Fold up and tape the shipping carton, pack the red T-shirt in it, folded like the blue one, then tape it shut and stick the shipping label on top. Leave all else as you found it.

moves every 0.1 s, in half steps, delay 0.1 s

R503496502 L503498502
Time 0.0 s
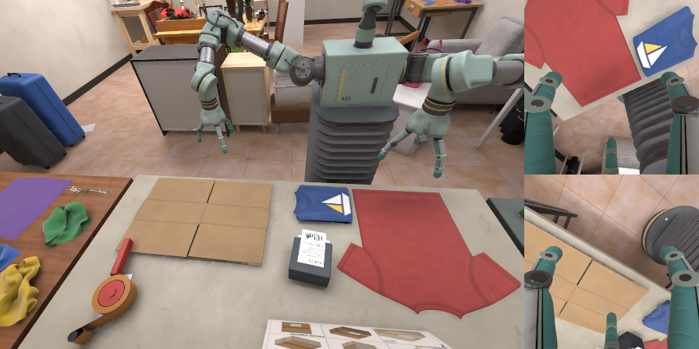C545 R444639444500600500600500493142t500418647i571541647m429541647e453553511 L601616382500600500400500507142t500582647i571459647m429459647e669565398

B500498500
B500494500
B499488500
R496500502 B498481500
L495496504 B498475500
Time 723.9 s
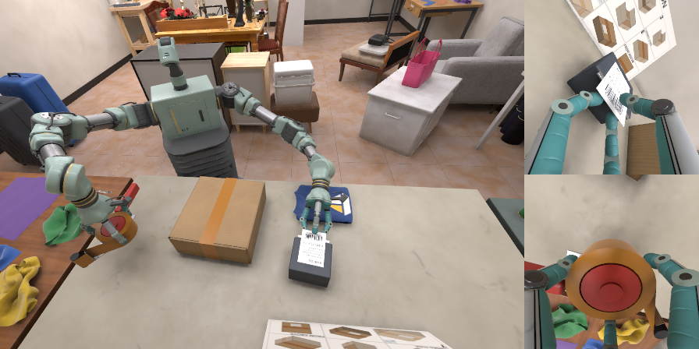C545 R371653351500600500473500404100t500441647i552527647m449526646e327591405 L532669353477528407493404473024t500520646i518489646m483490647e523656476

L498496503t500495500m505503499
Li496502500m505503500
Lt500495500i496502500
Ri468477493m532475493 Lt500495500i496502500m504502500
Lt500495500i496502500m504502500
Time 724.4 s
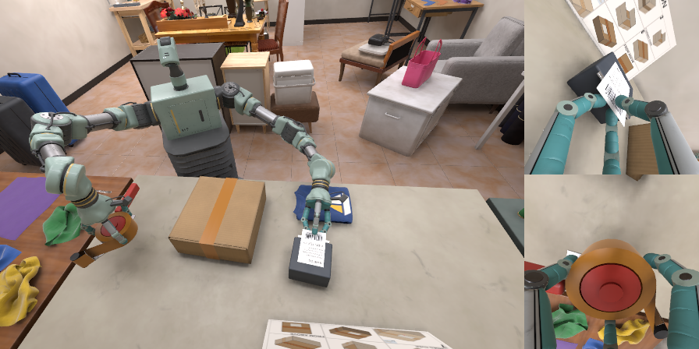C545 R371653351500600500473500404100t500441647i552527647m449526646e327591405 L532669353477528407493404473012t500514646i514492646m489494647e523656476

Lt500495500i496503500m504503500
Lt500495500i496503500m504503500
Lt500501500i496503500m505503500
Lt500501499i496502500
Li495503500
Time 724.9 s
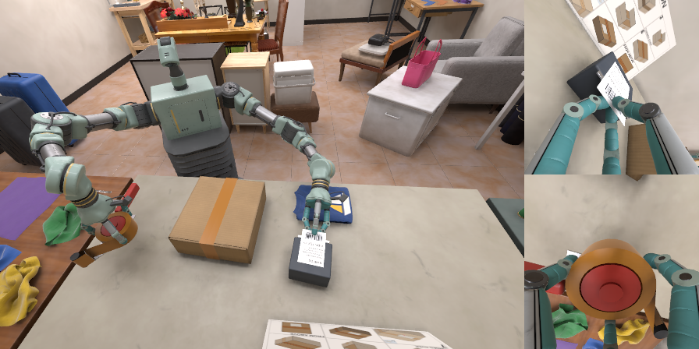C545 R371653351500600500473500404100t500441647i552527647m449526647e327591405 L532669353477528407493404473004t500510647i509495647m492495648e523656476

Li495503500
Lt500493497i493504495m510505494
Lt500487494i486508489m518509488
Lt500483491i481511485m523512483
Li482510486
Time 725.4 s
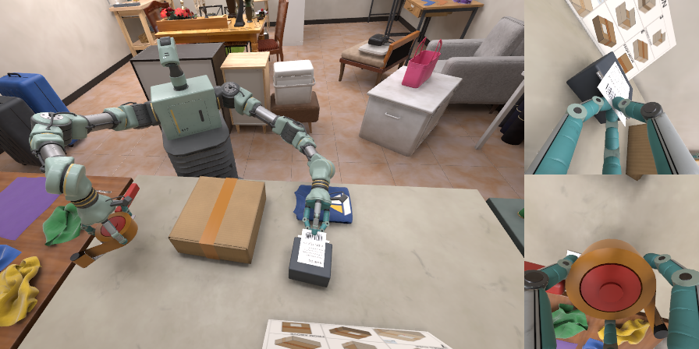C545 R371653351500600500473500404100t500441647i552527647m449526647e327591405 L532669353477528407493404473000t500509646i505497646m495497647e523656476

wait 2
L499496504
L498494506
L500490507
L500488510
L499486512
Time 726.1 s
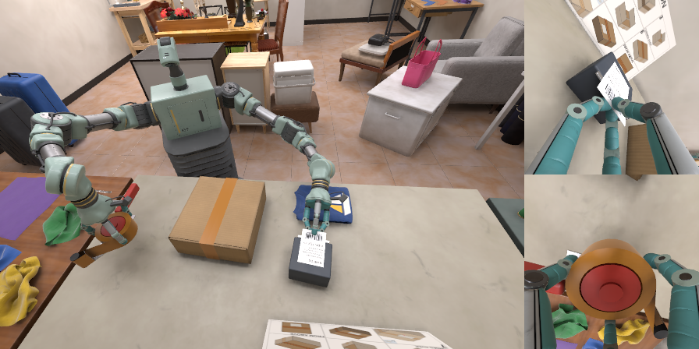C545 R371653351500600500473500404100t500441647i552527647m449526647e327591405 L532669353477528407493404473000t500509646i505497646m495497647e523656476

L501484513
L501484513
L500484510
L499486509
L499486509
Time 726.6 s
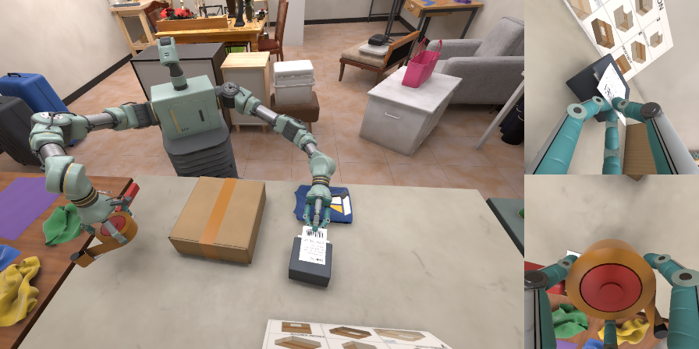C545 R371653351500600500473500404100t500441647i552527647m449526647e327591405 L532666355477528407493404473000t500508646i505497646m495497647e525654478

L499486509
L499486509
L499488509
L498490506
hold
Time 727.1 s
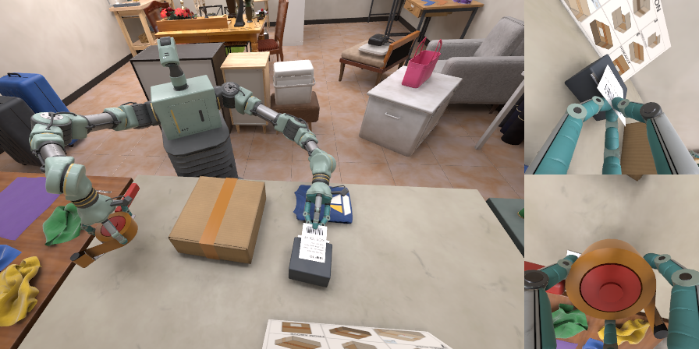C545 R371653351500600500473500404100t500441647i552527647m449526647e327591405 L532664356477528407493404473000t500508646i505497646m495497647e526654479

hold
hold
L499494504
L499492504
L499488504
L498484506
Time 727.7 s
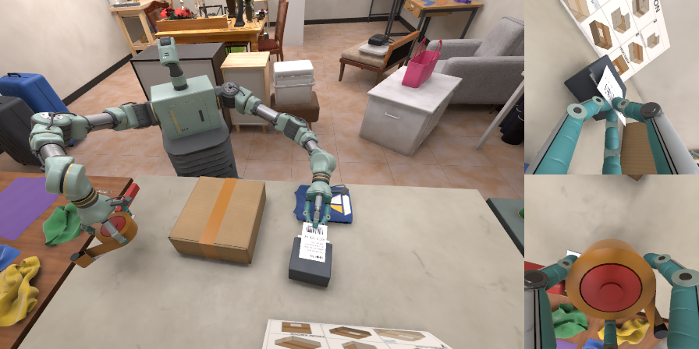C545 R371653351500600500473500404100t500441647i552527647m449526647e327591405 L532663356477528407493404473000t500508646i505497646m495497647e526653479

L498478506
L497474508
L494468508
L493464510
L494460513
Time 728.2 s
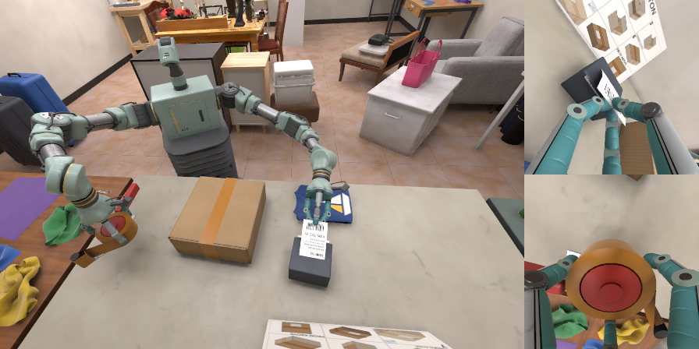C545 R371653351500600500473500404100t500441647i552527647m449526647e327591405 L532659357477528407493404473000t500508646i505497646m495497647e527651480

L494458513
L490460515
L487462515
L485466519
L484470520
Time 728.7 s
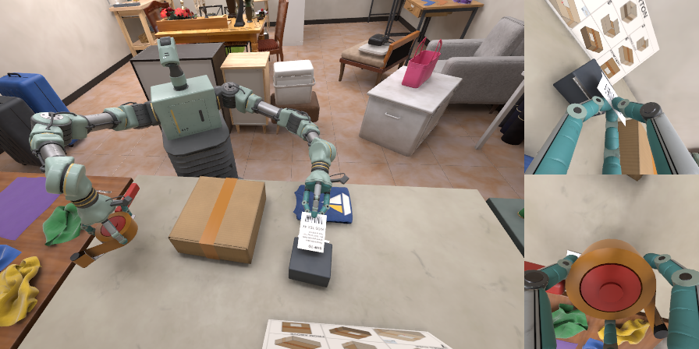C545 R371653351500600500473500404100t500441647i552527647m449526647e327591405 L531652359477528407493404473000t500508646i505497646m495497647e529647483

L478476521500498500500
L474478524
L467480524
L461480525
L456482526
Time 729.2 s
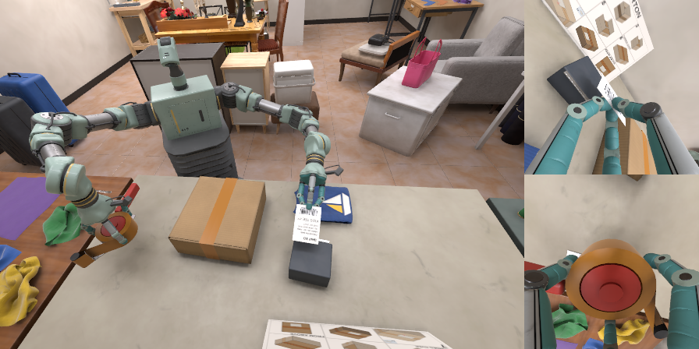C545 R371653351500600500473500404100t500441647i552527647m449526647e327591405 L526647363478528407494404473000t500508646i505497646m495497647e533644489

L453482526500498500500
L450486527
L450484527
L449486528
L448488527499498502500
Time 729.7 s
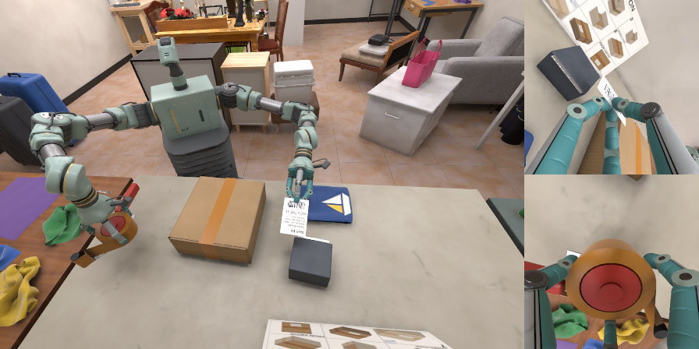C545 R371653351500600500473500404100t500441647i552527647m449526647e327591405 L517644368479528406494404473000t500508646i505497646m495497647e535642492

L448490527
L448492527
L449492526
L450494524
L451494522500498500500
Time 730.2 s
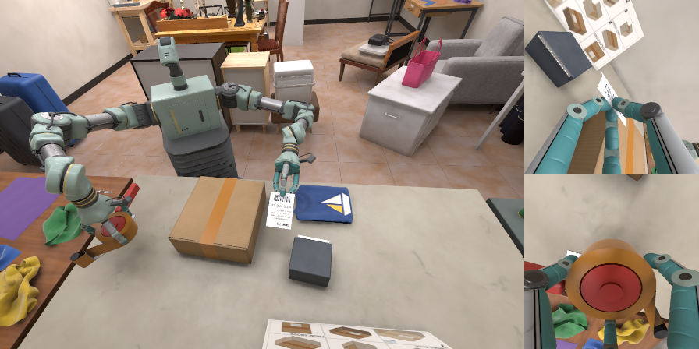C545 R371653351500600500473500404100t500441647i552527647m449526647e327591405 L505643373480527406495404473000t500508646i505497646m495497647e535644495

L451496522
L451496522
L452498521
L454498522
L455498520500498500500
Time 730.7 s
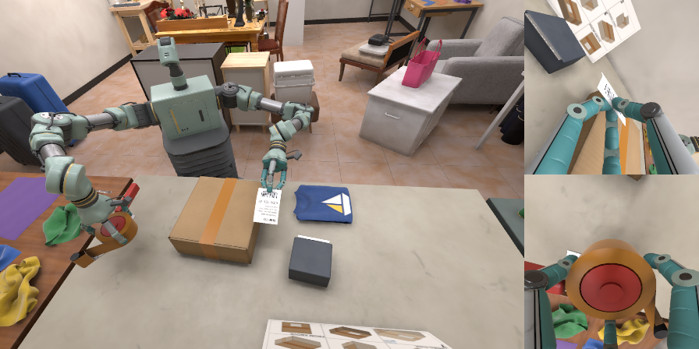C545 R371653351500600500473500404100t500441647i552527647m449526647e327591405 L496643377481527406495404473000t500508646i505497646m495497647e535645495

L452498521
L450498519e494504484
L452500518
L454500517
L459500518500498500500
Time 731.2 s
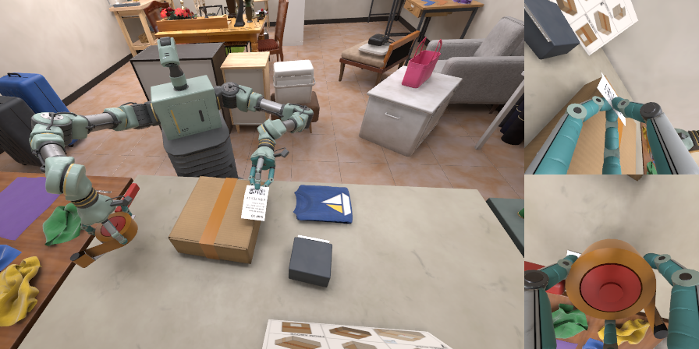C545 R371653351500600500473500404100t500441647i552527647m449526647e327591405 L485643381482528406495404473000t500508646i505497646m495497647e534647492

L463500516
L467500514
L469500513
L473500511
L477500509
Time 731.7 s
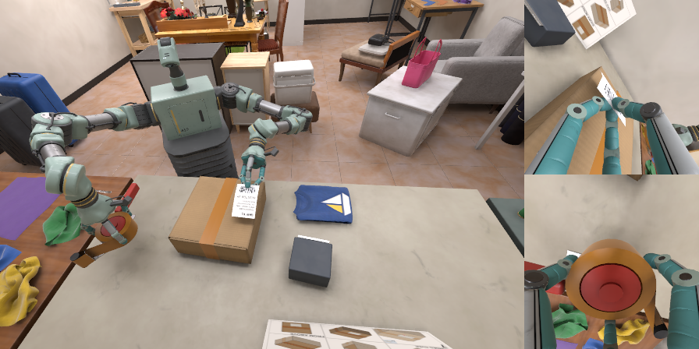C545 R371653351500600500473500404100t500441647i552527647m449526647e327591405 L477644384483528405495404473000t500508646i505497646m495497647e532649489

L481500506
Ri467478492 L483500508
hold
L494498505
hold
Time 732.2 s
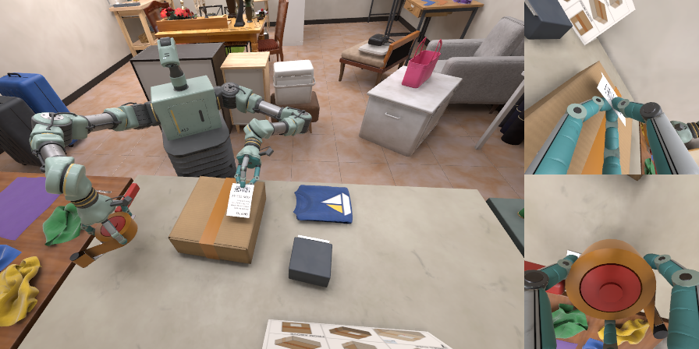C545 R371653351500600500473500404100t500441647i551527647m449526647e327591405 L474644385483528405496404473000t500508646i505497646m495497647e531649487

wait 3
Ri469476493m534476492
hold
hold
L501498503
L502500501e493516495
L500504500e488530492
L498508499501498498500e482542490
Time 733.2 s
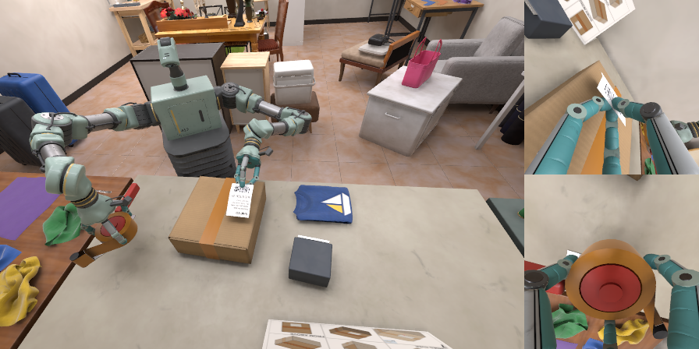C545 R371653351500600500473500404100t500441647i551527647m449526647e327591405 L474644385483528405495404473000t500508646i505497646m495497647e531651487

L499512497e479548488
L499510497e478550490
L501510498e483540493
R499494504 L500504500e491524496
L502500501e497510498
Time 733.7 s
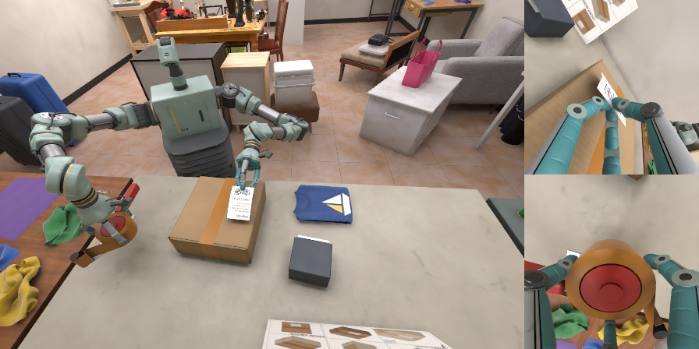C545 R371653351500600500473500404100t500441647i551527647m449526647e327591405 L474647384483528406495404472000t500508646i505497646m495497647e528659486

Le498506499
hold
Rm534477492
hold
hold
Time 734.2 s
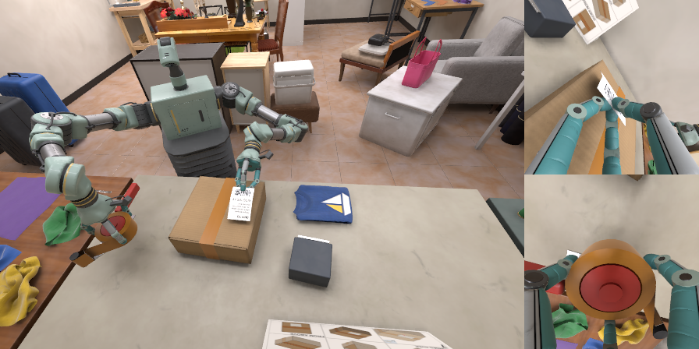C545 R371653351500600500473500404100t500441647i551527647m449526647e327591405 L474647384484528406495404472000t500508646i505497646m495497647e527660486

hold
L499498502501502498500
L499498502503502499500
L498498499
L498498499506500499500
L497498498506500499500
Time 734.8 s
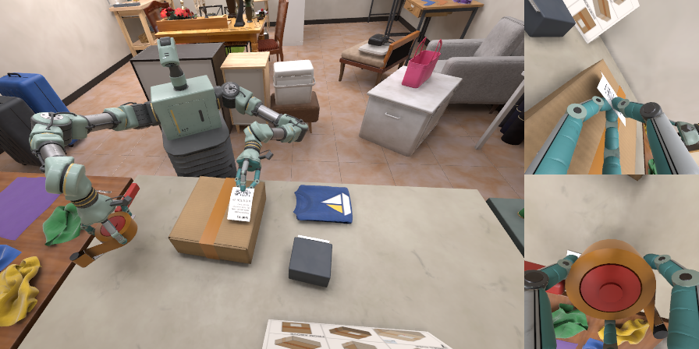C545 R371653351500600500473500404100t500441647i551527647m449526647e327591405 L474648383483530406494405470000t500508646i505497646m495497647e527659485

L497496498508500498500
L498496496508500498500
Ri469475492m535477492 L498496496508500498500
L498500496508500498500
L498500499508500498500
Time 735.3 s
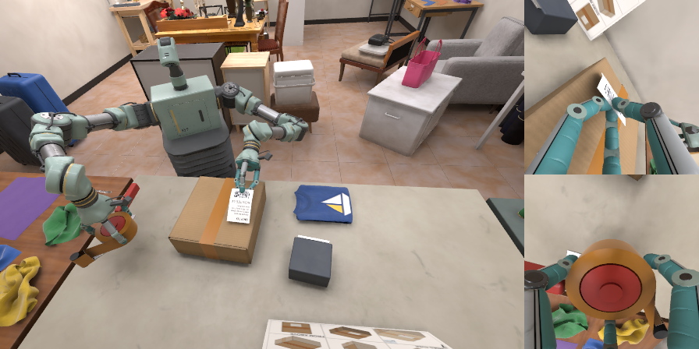C545 R371653351500600500473500404100t500441647i552527647m449526647e327591405 L473648382483536408493407465000t500508646i505497646m495497647e527656482

L498502499508500498500
L500504500508500498500
L500506500508500498500
L499506502
L499508504506500499500
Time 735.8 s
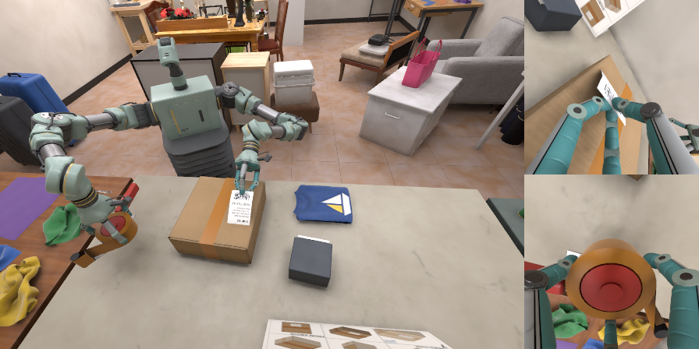C545 R371653351500600500473500404100t500441647i552526647m450526647e327591405 L473649381484541410492409460000t500508646i505497646m495497647e527654481

L501510506506500499500
L502512508506500499500
L502512508506500499500
L502510508506500499500
L502508508
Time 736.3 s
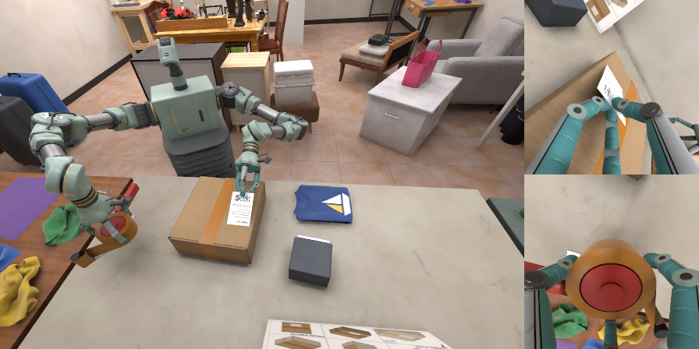C545 R371653351500600500473500404100t500441647i552526647m450526647e327591405 L473653382484545412492411455000t500508646i505497646m495497647e527653481

Ri467477493m533476492 L502508508503500499500
L500508510503500499500
L500506507
L500504507
hold
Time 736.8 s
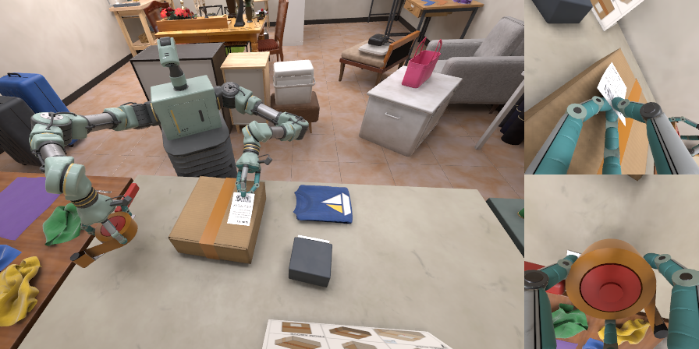C545 R371653351500600500473500404100t500441647i552527647m450526647e327591405 L474655384484547413491412454000t500508646i505497646m495497647e527654482

hold
hold
L501500503
L501502503
L501502503
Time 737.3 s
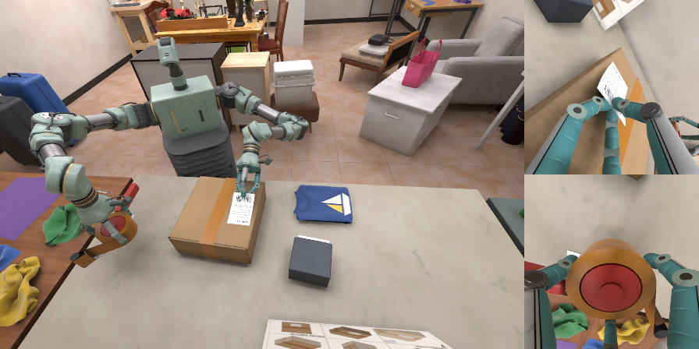C545 R371653351500600500473500404100t500441647i552527647m450526647e327591405 L474655384484547413491412454000t500508646i505497646m495497647e527654482

L499502504
hold
hold
hold
Lt500489494i486508491m516509489
Lt500496498i495503497m506503497
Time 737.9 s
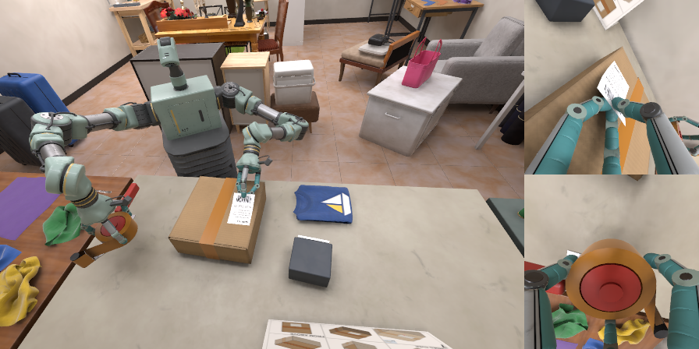C545 R371653351500600500473500404100t500441647i552527647m450526647e327591405 L474656384484547413491412454000t500508646i505497646m495497647e527655482

Lt500501500i501500500m499500500
Lt500502500i502499500m498499500
Lt500503500i502499500m497498500
Lt500504499i503498499m496498499
Lt500512500i510494500m486492499
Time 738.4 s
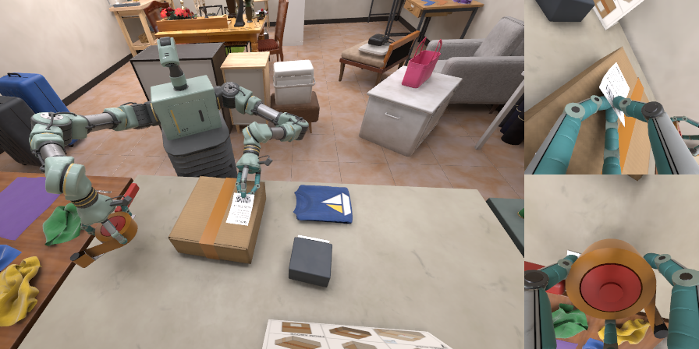C545 R371653351500600500473500404100t500441647i552527647m450526647e327591405 L474656384484547413491412454004t500512646i508496646m492496647e527655482

Lt500510501i511494501m484491499
Lt500507501i509495501m485491499
Lm490494499
hold
Ri467478493m532475492 Lm497498501
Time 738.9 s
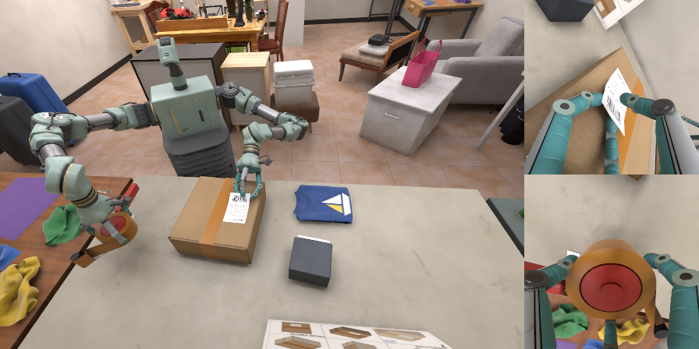C545 R371653351500600500473500404100t500441647i552527647m450526647e327591405 L474656384484547413491412454032t500522647i519489647m476486645e527655482

Lm499499501
Lm500500502
Lm501501502
Lm502501501
Lm503502501
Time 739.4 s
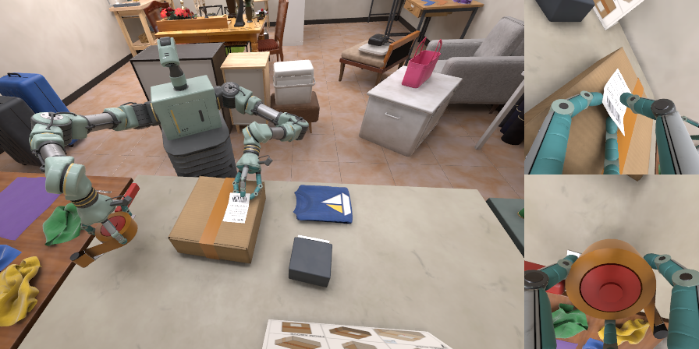C545 R371653351500600500473500404100t500441647i551527647m449526647e327591405 L474656384484547413491412454032t500522647i519489647m476486646e527655482

Lm504502500
Lm504502500
Lm504502500
hold
Lm503501499
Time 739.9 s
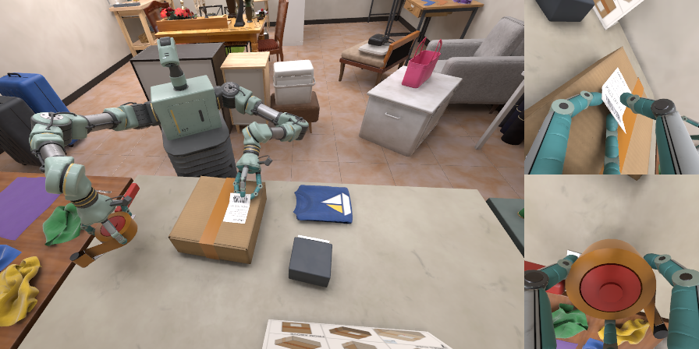C545 R371653351500600500473500404100t500441647i551527647m449526647e327591405 L474656384484547413491412454029t500522647i519489647m479488648e527655482

hold
hold
hold
Lm502500499
hold
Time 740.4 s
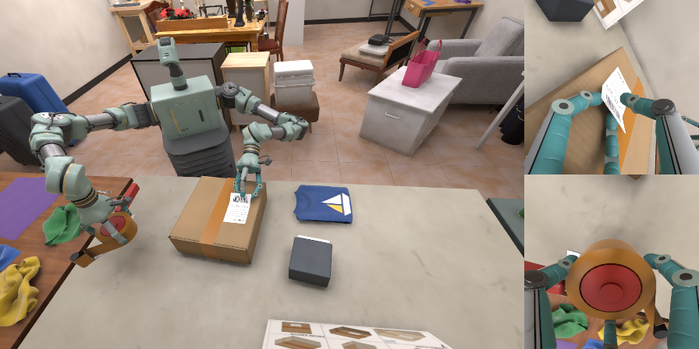C545 R371653351500600500473500404100t500441647i551527647m449526647e327591405 L474656384484547413491412454028t500522647i519489647m481489647e527655482

hold
L502498504
L504498508m501500500
L505498511
L505496513
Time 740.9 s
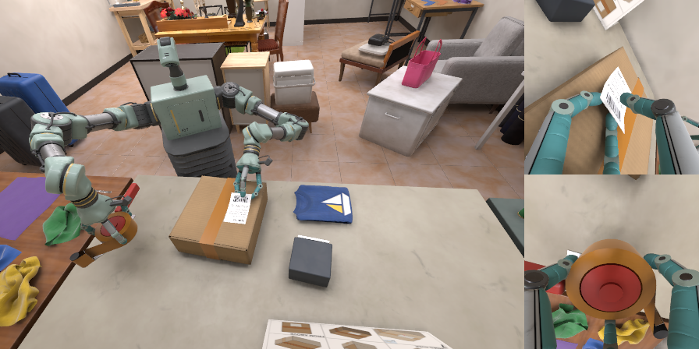C545 R371653351500600500473500404100t500441647i551527647m449526647e327591405 L474656384484547413491412454028t500522647i519489647m481489646e528655483

L505496513m500500499
L505496513
L505496513
L505496513
L505496513
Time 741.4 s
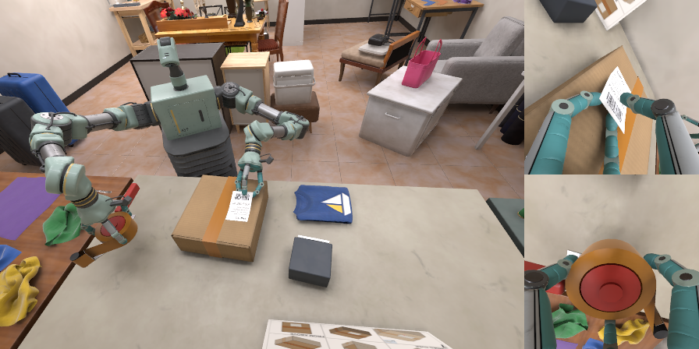C545 R371653351500600500473500404100t500441647i551527647m449526647e327591405 L475656386484547413491412454028t500522647i519489647m481489646e529655485

L504496512m500500501
hold
L501498506
Ri467476493m533476492
hold
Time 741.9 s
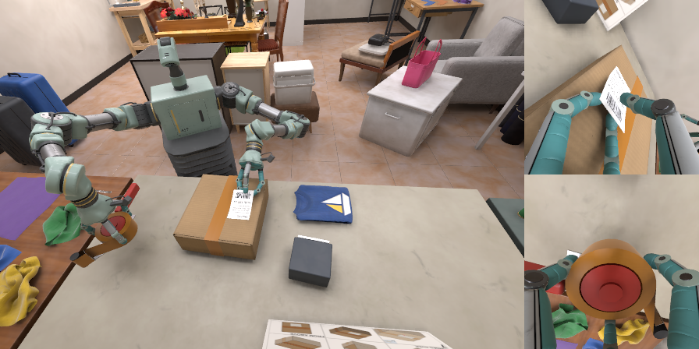C545 R371653351500600500473500404100t500441647i551527647m449526647e327591405 L476656388484547413491412454029t500522647i519489647m480489647e530654486

hold
R498494503
R495494504 L497496501 B500500501
R492494504 L496496499500502500500 B500500503
R489494505500502500500 L491496496m501500499 B499499505
R487494505 L490498493500504500500 B499499507
R481494506500504500500 L486496493500504500500 B499499508
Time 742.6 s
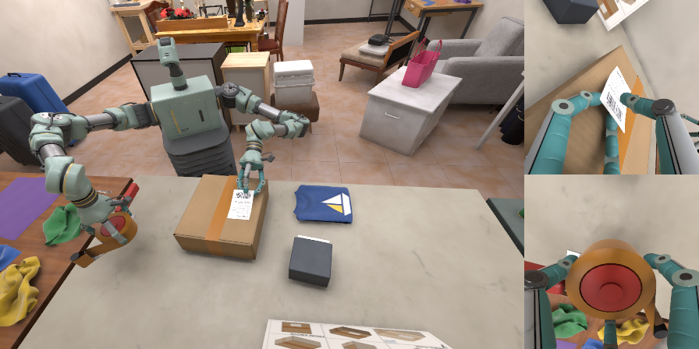C545 R371653351500600500473500404100t500441647i551527647m449526647e327591405 L476656388484547413492412454029t500522647i519489647m480489647e529654487

R477496506500506500500 L483496489500504500500 B499499509
R474496506500506500500 L480496486500506500500 B499499511
R469496506500506500500 L479496485500506500500 B499498513
R467494506500506500500 L476496481500508500500 B499498514
R463494509500508500500 L473496479500508500500 B498498515
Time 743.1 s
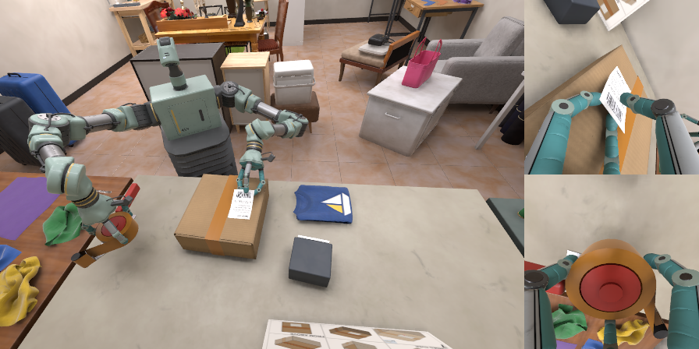C545 R371653351500600500474500404100t500441647i551527647m449526647e326591404 L476656388484547413492412453029t500522647i519489647m480489647e528655489

R460494509500508500500 L471498478500508500500 B498498516
R457494510500508500500 L469498479498508499500 B498498518
R454494510500510500500 L468498476498508499500 B498498519
R453494509502510501500 L465498474500510500500 B498498520
R450494510502510501500 L463496472500510500500 B498497520
